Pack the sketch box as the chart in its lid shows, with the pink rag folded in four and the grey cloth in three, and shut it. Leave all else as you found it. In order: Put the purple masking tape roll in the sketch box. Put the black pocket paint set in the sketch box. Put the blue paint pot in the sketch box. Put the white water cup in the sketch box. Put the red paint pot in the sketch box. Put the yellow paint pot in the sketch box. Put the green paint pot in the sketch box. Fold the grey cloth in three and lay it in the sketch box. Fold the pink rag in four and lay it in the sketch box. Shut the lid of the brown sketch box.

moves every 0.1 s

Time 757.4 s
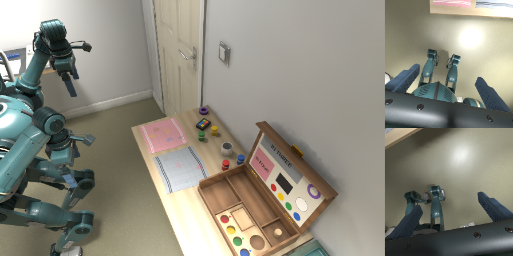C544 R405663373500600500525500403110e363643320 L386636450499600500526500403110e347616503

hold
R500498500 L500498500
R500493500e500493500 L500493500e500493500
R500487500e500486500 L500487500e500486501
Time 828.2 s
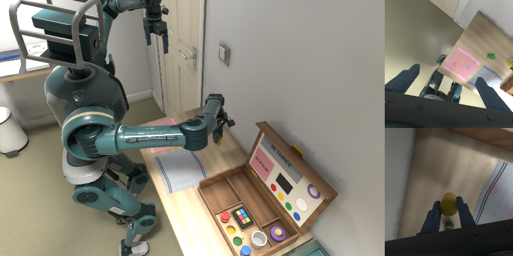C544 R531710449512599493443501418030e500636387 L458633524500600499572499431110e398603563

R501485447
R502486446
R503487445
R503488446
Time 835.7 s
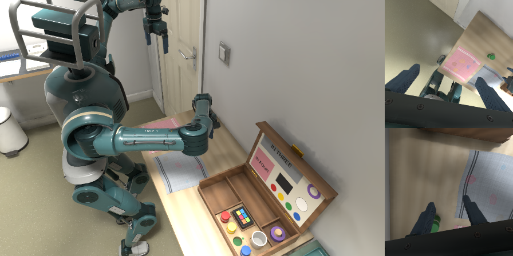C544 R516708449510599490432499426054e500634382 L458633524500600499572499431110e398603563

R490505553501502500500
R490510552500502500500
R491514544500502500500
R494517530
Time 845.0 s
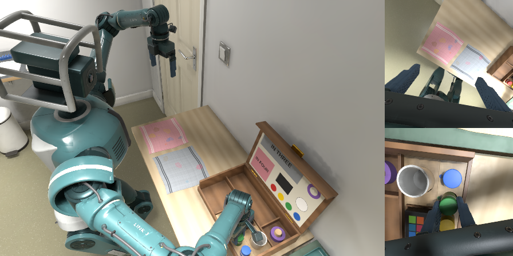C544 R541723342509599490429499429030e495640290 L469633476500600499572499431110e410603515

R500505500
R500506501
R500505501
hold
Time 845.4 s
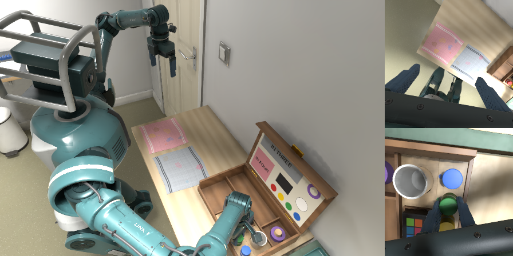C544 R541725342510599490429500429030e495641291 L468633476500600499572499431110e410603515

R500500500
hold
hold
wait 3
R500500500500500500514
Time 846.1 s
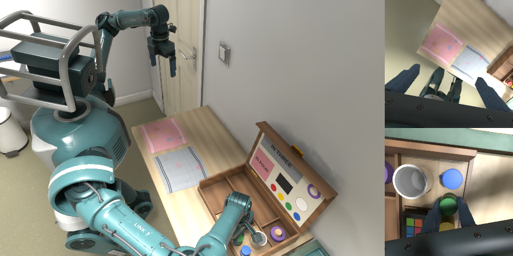C544 R541725342510599490429500429030e495641291 L469633476500600499572499431110e410603515

R500500500500500500507
hold
hold
hold
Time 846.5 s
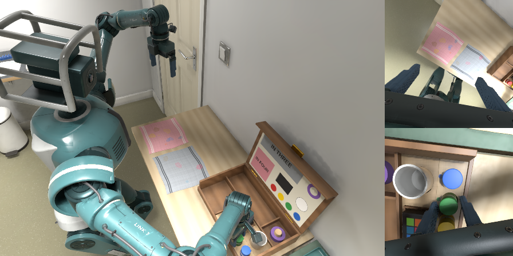C544 R541725342510599490429500429038e495641291 L469633476500600499572499431110e410603515

hold
R500497500 L501504499500499500460
R500488500 L502514496500497500460
R499480502 L504525492499493501460
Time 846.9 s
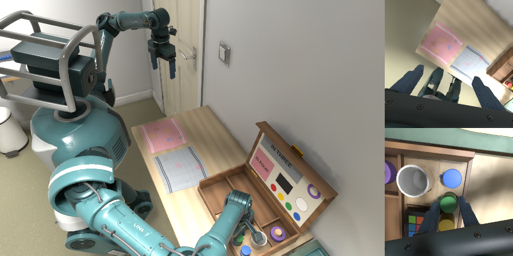C544 R541722342510599490429500429037e495640290 L469637474500600499574499433091e410604515

R497478506 L507534488498488502460
R493481514501501501493 L509539486497484502460
R487486525503503503500 L511541485497482502460e511503500
R481489535504506504500 L511541485497481501461e512501498
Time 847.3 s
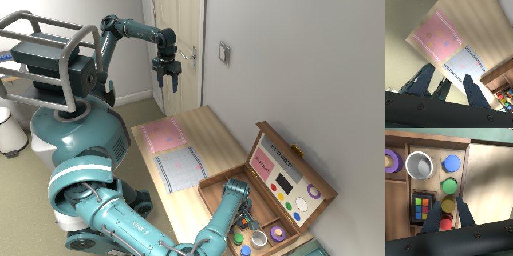C544 R537714350507599493427500432030e495637291 L473654468497600495588500453055e414606516

R478492541505507504500 L510540484497481501500
R477494543505507504500 L510539484497482501500
R477494544505507504500 L510539484497482501500
R477495544505507505500e513499524 L510539484496482500500
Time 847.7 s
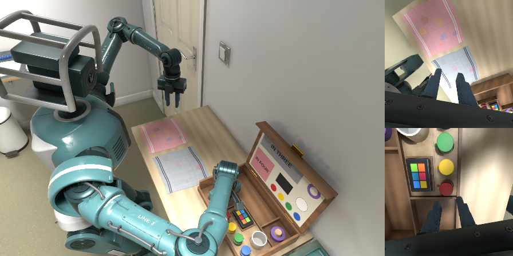C544 R527711368501600499420500440030e500637299 L478671461498600490598500478030e422608515

R476496543506507504500e511499522 L511539484496482500500
R477497543506508504500 L511539485496482500500e519506495
R477498543506508504500 L512540486497481500500
R477500544506507504500 L511540487497481499500
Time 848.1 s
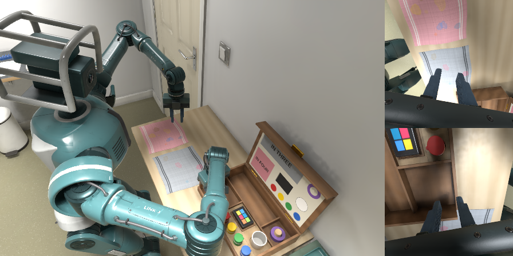C544 R517710387495600508414500449030e505637309 L483688455500599485600501506030e430611513

R476501545506507503500 L510542489496482499500e517523501
R476502544506507503500 L508541491496482499500e515524501
R477503543506507503500 L506542493496481499500e512526502
R480506537506506502500 L505539494497484498500e509528503
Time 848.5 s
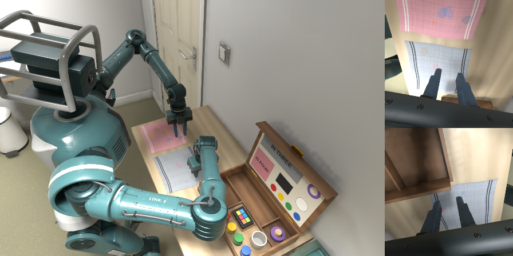C544 R507711405492598516409500458030e509640321 L486706451506598481595501532030e437620513

R486509527504504501500 L503532497498489499500
R491509517 L502522499499494499500
R496506507 L501511500
L500502500
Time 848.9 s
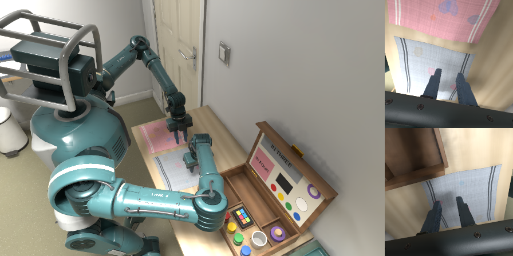C544 R504714411492598519408500461030e510643328 L487714450508598480592500539030e440627513

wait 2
L500500500
L500501500
R500507500 L500507499
R501516499 L500516499e504512499
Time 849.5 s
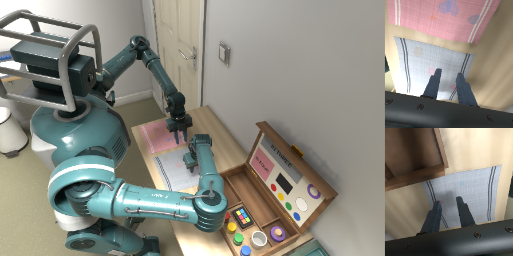C544 R504715411492598519408500461030e509643328 L486715450509598480592500539030e440627513

R501526498500501501500 L500524499e505521499
R501530496 L500530498e507522498
R500530497 L500530498
R500527498 L500527499
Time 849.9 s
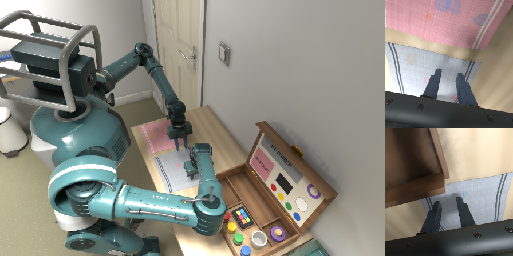C544 R504727410491598519408499461030e509650328 L486727449508598480592500539030e443635512

R500519500 L501520499
R500512500 L501513499
R501506500 L500506500
hold
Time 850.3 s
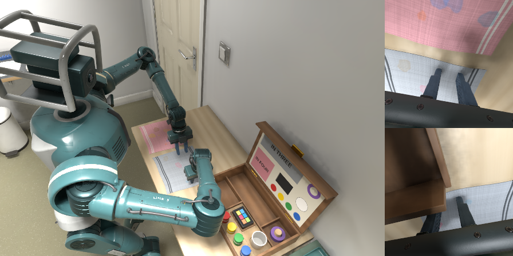C544 R504733410492598519408500461030e508653329 L487732449509598480592500539030e444639511

hold
R500502500500501500494 L499502500500500501494
hold
R499502500500500500495
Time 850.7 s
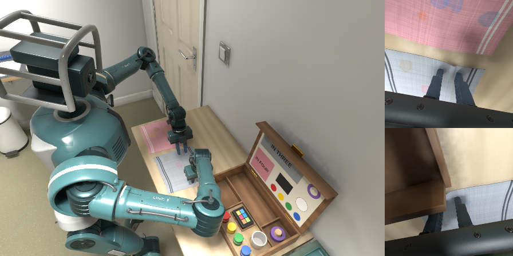C544 R504733410492598520408500462021e508653329 L487732449508598480592500539024e445639511

L499502500500500500496
hold
hold
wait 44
R500502499500500500494 L499502500500500501494
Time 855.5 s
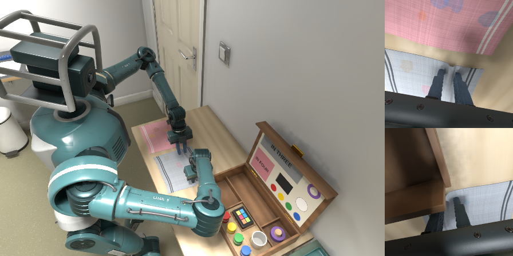C544 R504733410492598520408500462020e508653329 L487732449509598480592500539020e444639511

hold
hold
R500502500500500500496 L499502501500500500496
hold
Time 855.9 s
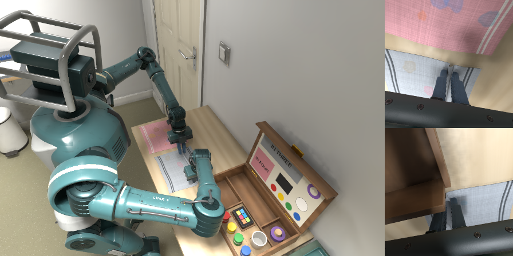C544 R504733410492598520408501462011e508653329 L487732449509598480592500539010e444639511

R500502500500500500497
hold
R500502499499500501504
hold
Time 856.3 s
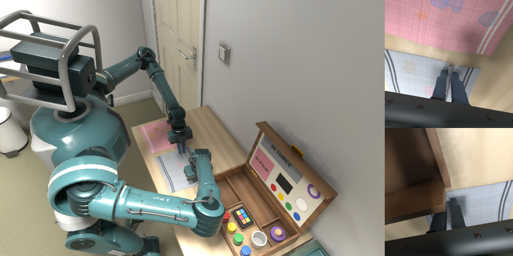C544 R504733410492598519408500462010e508653329 L487732449509598480592500539010e444639511

R500502500500500500500
hold
hold
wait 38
R500502499500500500497 L499502500500500501497
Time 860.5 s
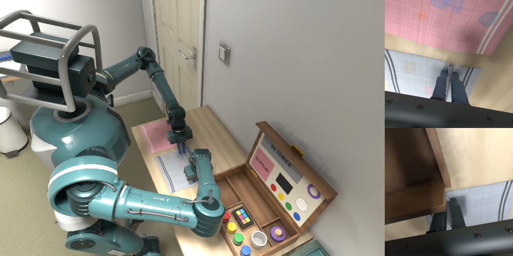C544 R504733410492598520408500462010e508653329 L487732449509598480592500539010e444639511

L499502500500500501497
R500502500500500500497 L499502501501500500497
hold
L499502500500500501500
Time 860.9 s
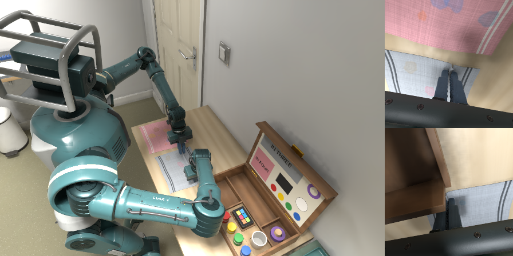C544 R504733410492598520408501462002e508653329 L487732449509598480592499539006e445639511

hold
R500502499499500501497
hold
hold
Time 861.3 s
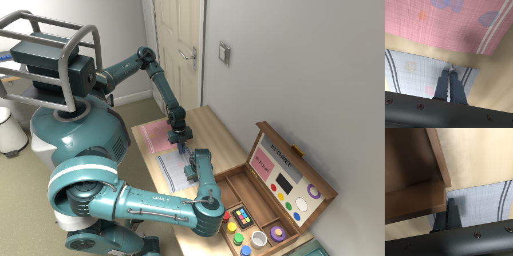C544 R504733410492598519408500462002e508653329 L487732449508598480592500539006e445639511

R501490501500500500504 L502490501
R504476503 L505476502500500500500
R509460505500500499500 L509460503500500499500
R513450505500499499500 L511451504501499499500
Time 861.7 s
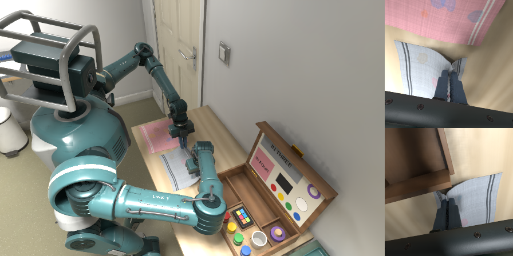C544 R507721412493598520408501461002e509648328 L489720450509598480592499539006e442634512

R515446505501499498500 L513446504501499498500e491472502
R515446505501498498500 L513446504501498498500
R515447504501498498500e500471500 L514447504501498498500e495486499
R517448503501498497500 L516448503501499498500e495478498
